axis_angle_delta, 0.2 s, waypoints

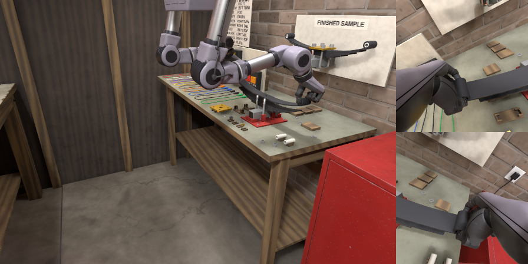R 358 -238 1010, -1 16 -99, 99 -14 -3, 0, tips 18 40 106, 21 49 107, 5 45 63, -12 43 55, -28 40 51. L 355 236 1013, 0 -19 -98, -99 -14 3, 0, tips 17 -42 106, 21 -52 106, 5 -45 63, -12 -43 56, -28 -40 51. Base. Camera -439 -984 1353, 37 83 -41, 91 -41 -1

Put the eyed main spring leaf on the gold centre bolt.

right position: 0.2 -0.2 -0.3; rotation: -0.84 -0.51 0.19 0.4; gripper: 0.0; thumb: 0.1 1.4 -0.5; index: -0.1 -1.7 -1.7; middle: 0.0 -0.1 0.0; ring: 0.0 0.0 0.0; little: 0.0 0.0 0.0
left position: 0.0 0.2 -0.3; thumb: 0.0 -1.2 -0.3; index: -0.1 1.7 -1.6; middle: 0.0 0.0 0.0; ring: 0.0 0.0 0.0; little: 0.0 0.0 0.0
base: 0.0 0.0 0.0
